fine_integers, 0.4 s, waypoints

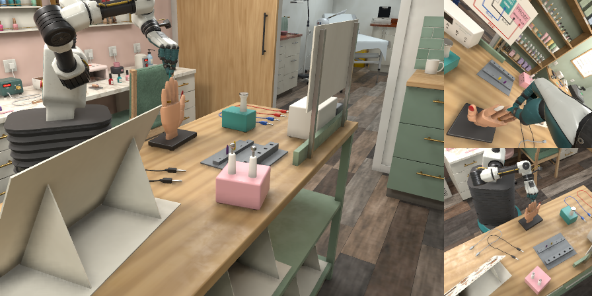R 368 -472 266, -2 -16 -99, 50 -86 13, 0, tips 15 39 124, 17 52 125, 6 45 63, -10 43 56, -22 42 51. Base. Camera 32 -1746 503, 36 85 -38, 92 -39 1
36779,-47250,26593,28868,7712,-994,0,1519,3937,12378,1669,5161,12542,644,4480,6295,-1011,4324,5588,-2172,4159,5077,0,0,0

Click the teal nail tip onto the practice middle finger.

36699,-47174,25844,28875,7709,-993,0,1968,6123,11410,2071,3047,11538,644,4481,6285,-1024,4352,5568,-2131,4160,5076,2,0,-4
